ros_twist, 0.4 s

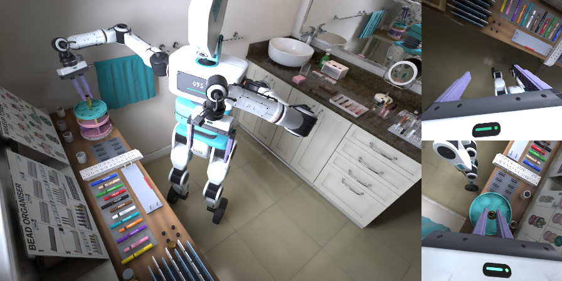R 235 -568 228, 5 34 -94, 99 -16 0, 23. L 407 168 354, 0 0 -100, 0 -100 0, 128. Base. Camera 970 349 961, -70 -22 -68, -39 92 10

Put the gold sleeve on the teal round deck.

right_twist: {linear: {x: 0.000, y: 0.001, z: -0.073}, angular: {x: 0.00, y: 0.00, z: 0.00}}
right_gripper: {position: 0.000}
left_twist: {linear: {x: 0.000, y: 0.000, z: 0.000}, angular: {x: 0.00, y: 0.00, z: 0.00}}
left_gripper: {position: 0.128}
cmd_vel: {linear: {x: 0.000, y: 0.000}, angular: {z: 0.000}}
